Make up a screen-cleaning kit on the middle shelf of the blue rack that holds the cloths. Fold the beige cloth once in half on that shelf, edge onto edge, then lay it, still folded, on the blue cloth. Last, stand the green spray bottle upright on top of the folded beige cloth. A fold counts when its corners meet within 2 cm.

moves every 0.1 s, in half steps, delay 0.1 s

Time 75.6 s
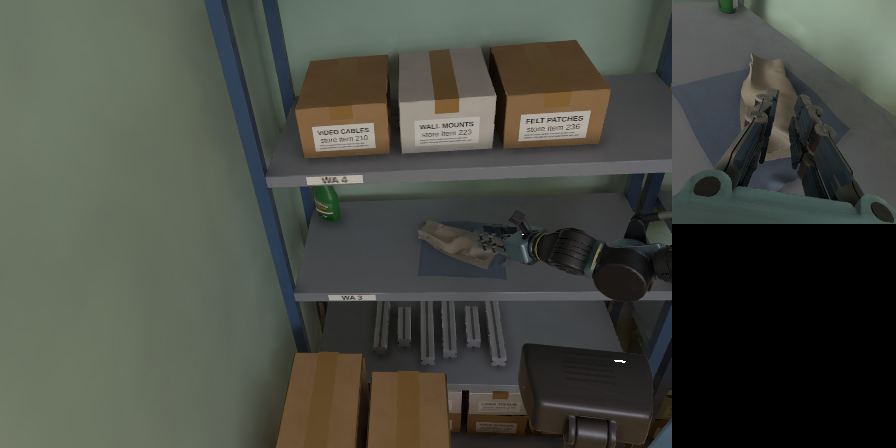C539 R572726501448541575582498558021

R482534510
R489532505
R494522502
hold
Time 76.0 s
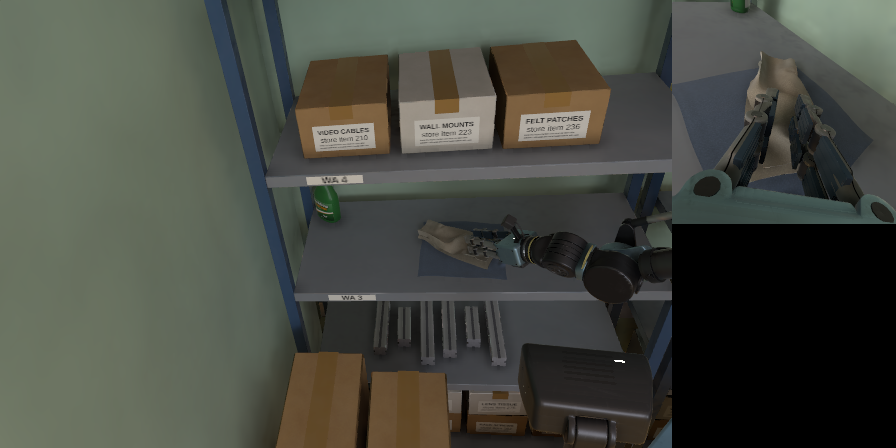C539 R568732504443540572578500562021

hold
hold
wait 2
R496500495
hold
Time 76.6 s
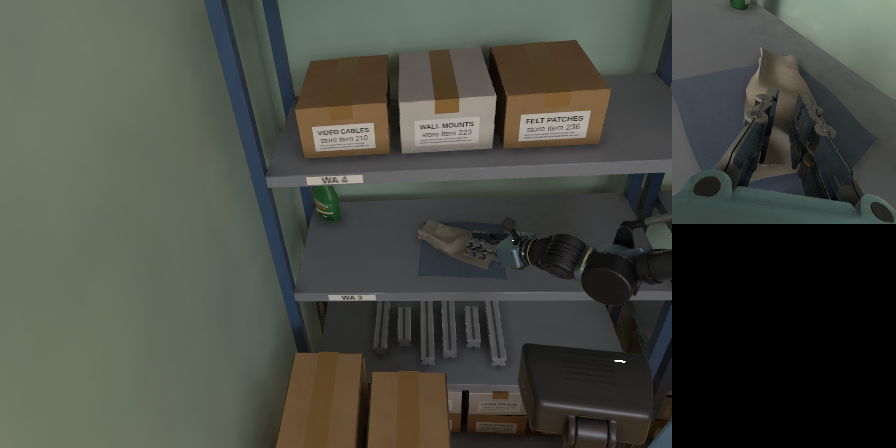C539 R567733504443540572578500562021

hold
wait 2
R498504499
R498508499
R497512497
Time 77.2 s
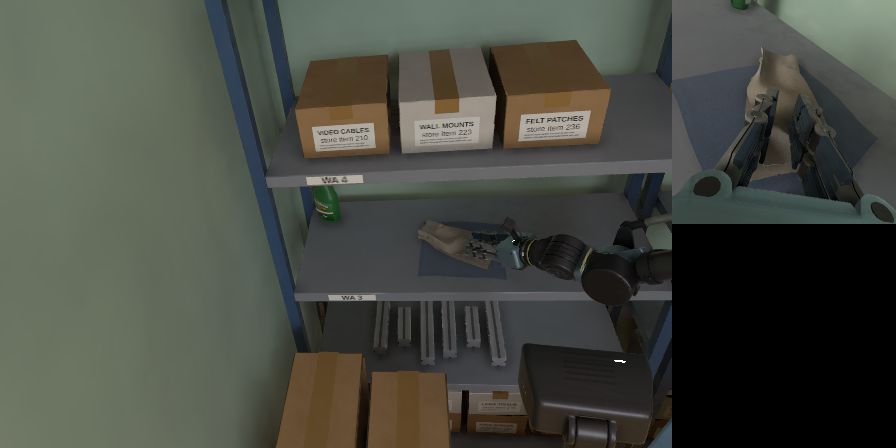C539 R567734504443540572578500562021

R497512497
R497512497
R498512499
R498498499
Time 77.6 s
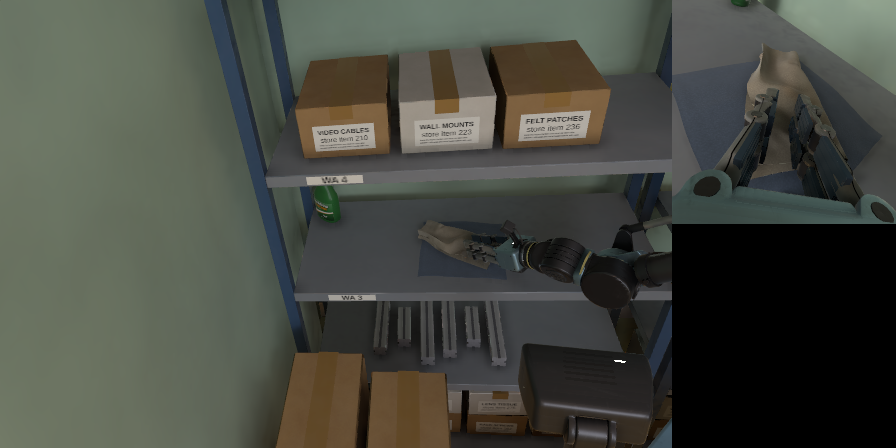C539 R567736504443540572578500562021

hold
hold
hold
R497500497
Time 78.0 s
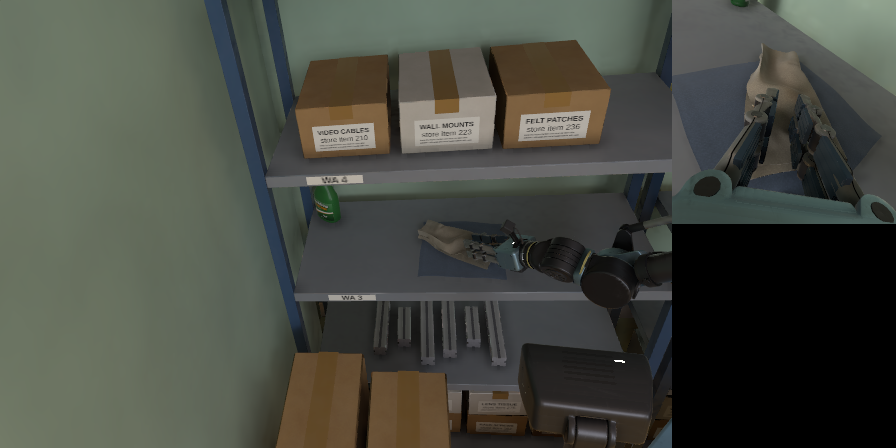C539 R567735504443540572578500562021

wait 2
R497502497
R497504497500500500490
R497502497498500501490
R498502499498500499492
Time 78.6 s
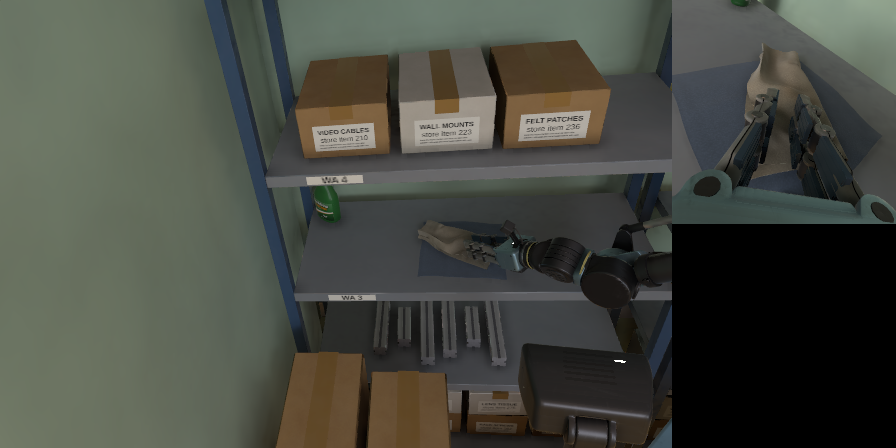C539 R567736504443540572578500562016

R498502499499500498494
hold
hold
hold
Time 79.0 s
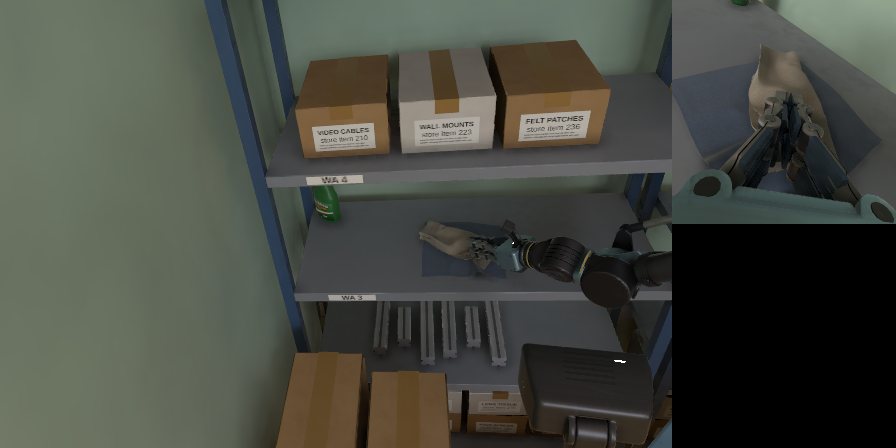C539 R567736504443541572578500562003

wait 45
R498492494500500500500
R500480492
R499472490502500501500
R497474490
R498484492
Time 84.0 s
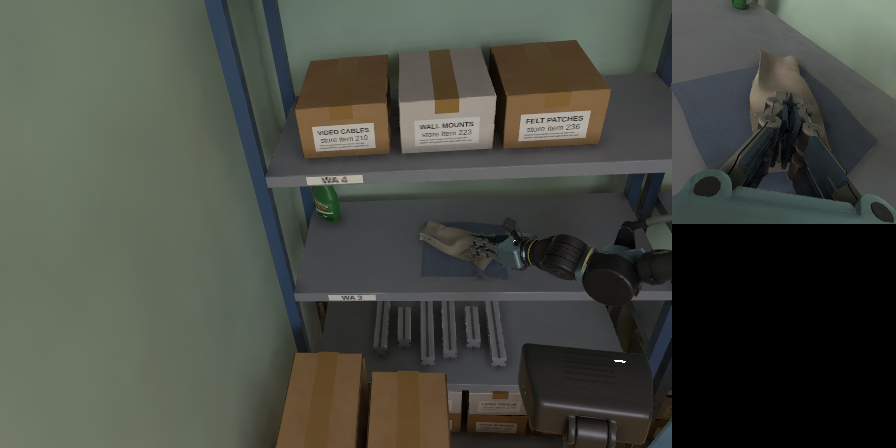C539 R567732503443540572578500562002

hold
hold
hold
R496508501
R495516506
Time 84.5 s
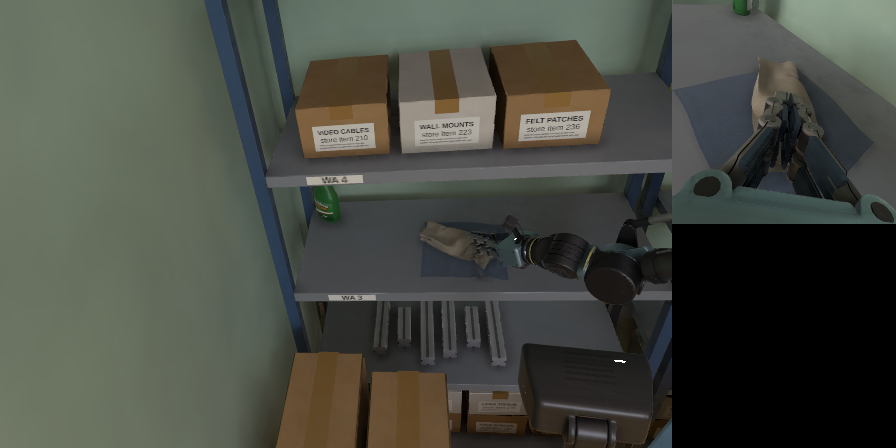C539 R567730502443539572578500562002

R496522507
R496522507498500499511
R497514503
R496506499
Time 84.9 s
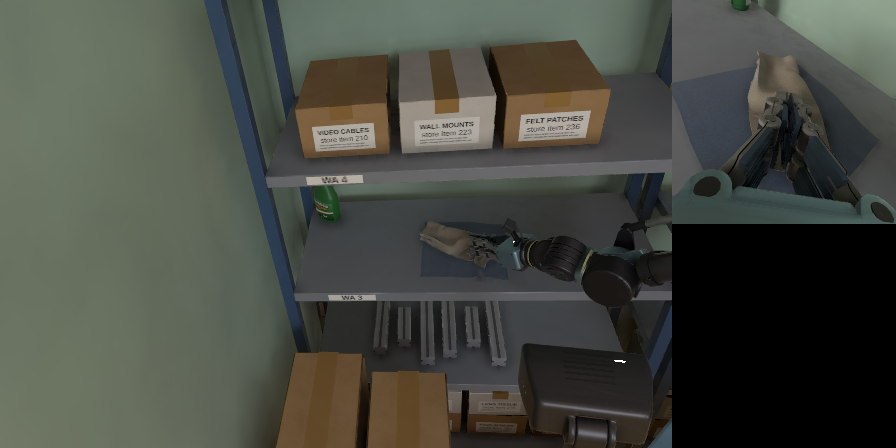C539 R567734504443540572578500562005

hold
hold
R497496497
R498492499500500500493
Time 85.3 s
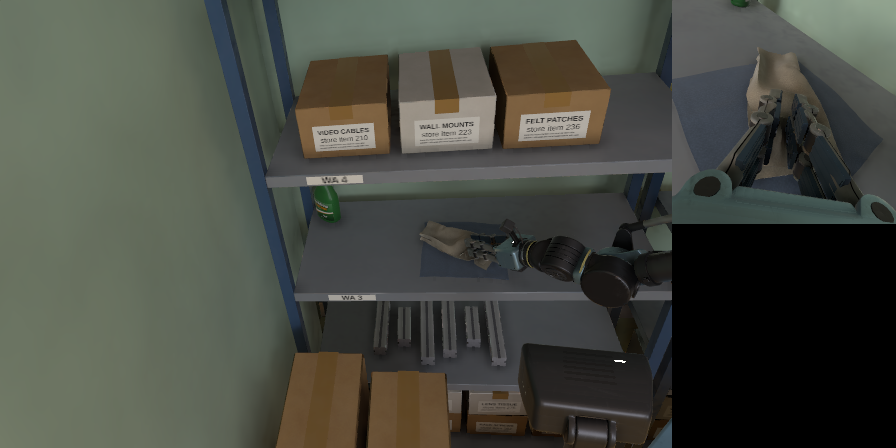C539 R567735504443540572578500562013

R498494499500500500493
R498498499500500500493
R497500497500500500495
hold
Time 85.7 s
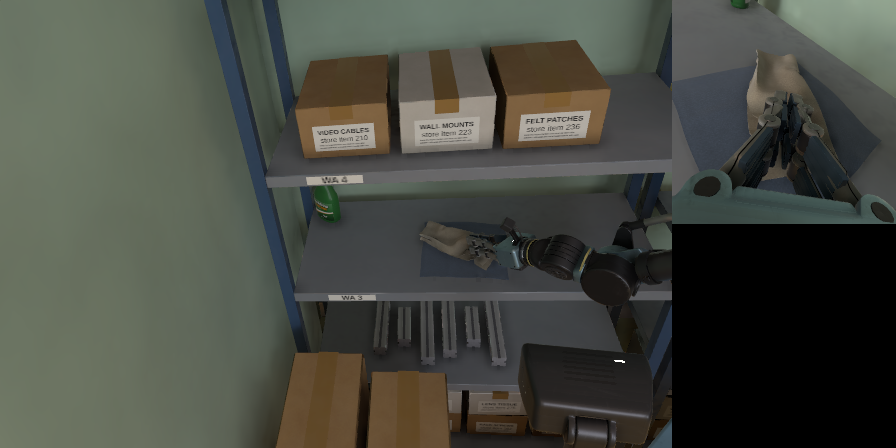C539 R567734504443540571578500562002

hold
hold
hold
R497490490502502499500
R497480484
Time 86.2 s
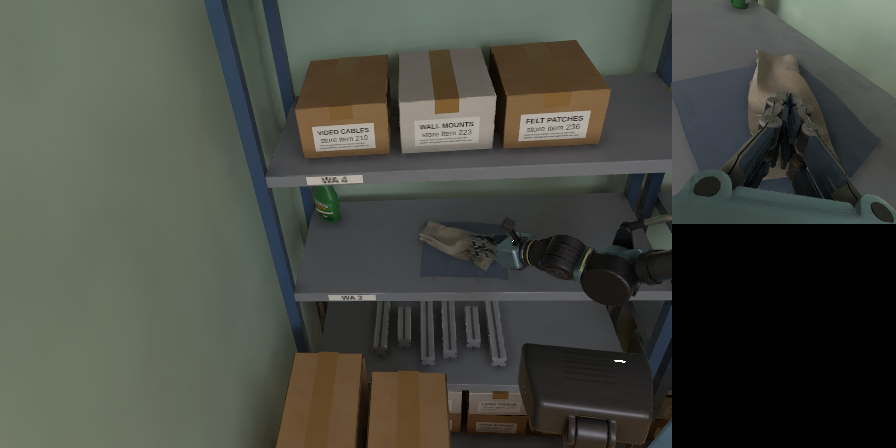C539 R567734504443540572578500562001

R499478475502500499500
R498486473
R499494469
R497504470
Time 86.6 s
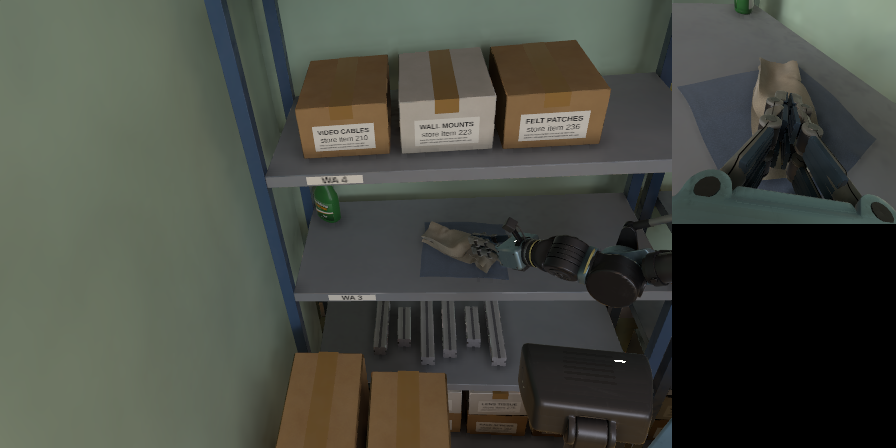C539 R567731500443540572579500562001

R498512480
R495518491498500499500
R497514497
hold
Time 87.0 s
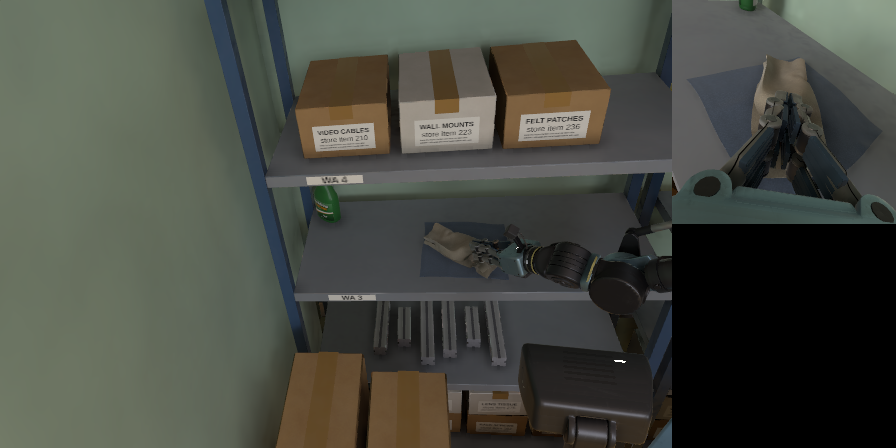C539 R567733497443540572579500562001

hold
hold
R497500497500500500522
hold
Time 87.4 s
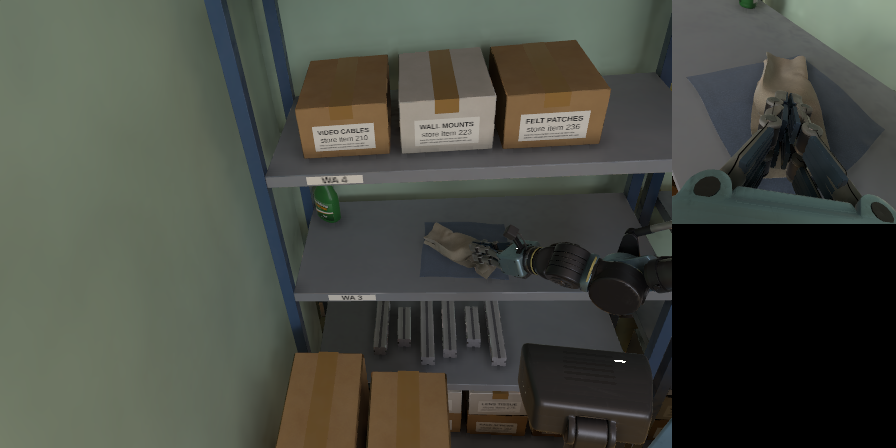C539 R567733497443541572579500562003

hold
hold
R499490496
R503472491502502501500
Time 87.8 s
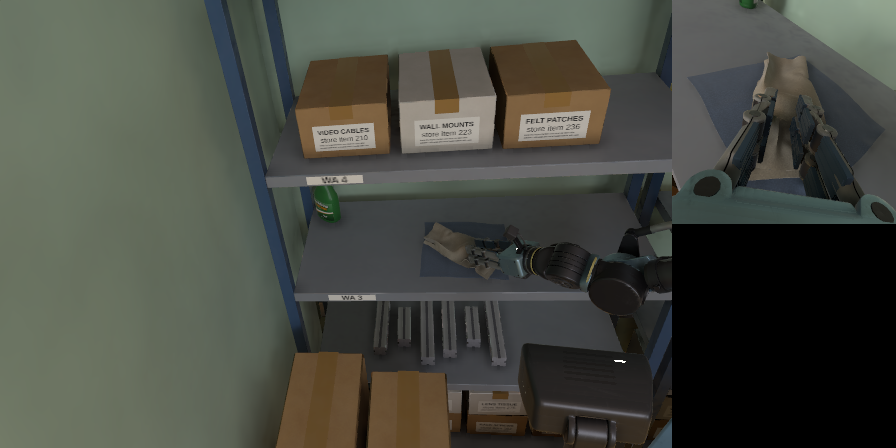C539 R567733497443541572579500562024

R517460480508504498500
R539456463512508490500
R556460450513512481500
R567466445514514477500
